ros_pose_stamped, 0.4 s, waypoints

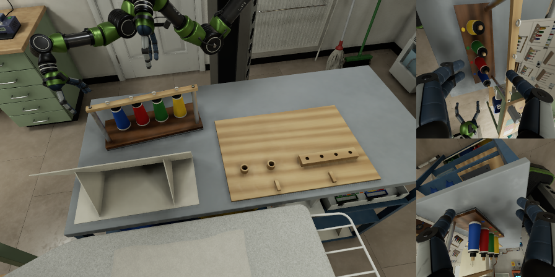R 714 -378 95, -11 41 -91, -96 -28 0, 110, tips 0 -65 146, 12 62 147, -12 63 147. L 583 -57 287, 29 12 -95, 86 41 32, 74, tips 0 46 145, 12 -45 146, -12 -45 147. Base. Camera 1182 448 813, -54 -27 -80, -40 92 -4
right_pose: {position: {x: 0.7144, y: -0.3775, z: 0.0951}, orientation: {x: -0.781, y: 0.586, z: 0.171, w: 0.132}}
right_gripper: {position: 0.1101}
right_thumb: {thumb_x: 0.0000, thumb_y: -0.0646, thumb_z: 0.1460}
right_index: {index_x: 0.0115, index_y: 0.0623, index_z: 0.1471}
right_middle: {middle_x: -0.0115, middle_y: 0.0629, middle_z: 0.1468}
left_pose: {position: {x: 0.5826, y: -0.0568, z: 0.2872}, orientation: {x: 0.528, y: 0.834, z: 0.133, w: 0.091}}
left_gripper: {position: 0.0738}
left_thumb: {thumb_x: 0.0000, thumb_y: 0.0462, thumb_z: 0.1454}
left_index: {index_x: 0.0115, index_y: -0.0447, index_z: 0.1463}
left_middle: {middle_x: -0.0115, middle_y: -0.0448, middle_z: 0.1467}
base: {forward: 0.0000, left: 0.0000, turn_left: 0.000}

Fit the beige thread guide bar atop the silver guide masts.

right_pose: {position: {x: 0.7146, y: -0.3776, z: 0.0949}, orientation: {x: -0.781, y: 0.587, z: 0.170, w: 0.131}}
right_gripper: {position: 0.1103}
right_thumb: {thumb_x: 0.0000, thumb_y: -0.0646, thumb_z: 0.1461}
right_index: {index_x: 0.0115, index_y: 0.0627, index_z: 0.1470}
right_middle: {middle_x: -0.0115, middle_y: 0.0633, middle_z: 0.1467}
left_pose: {position: {x: 0.5042, y: -0.0492, z: 0.2801}, orientation: {x: 0.568, y: 0.788, z: 0.192, w: 0.138}}
left_gripper: {position: 0.0858}
left_thumb: {thumb_x: 0.0000, thumb_y: 0.0526, thumb_z: 0.1454}
left_index: {index_x: 0.0115, index_y: -0.0514, index_z: 0.1464}
left_middle: {middle_x: -0.0115, middle_y: -0.0515, middle_z: 0.1467}
base: {forward: 0.0000, left: 0.0001, turn_left: 0.000}
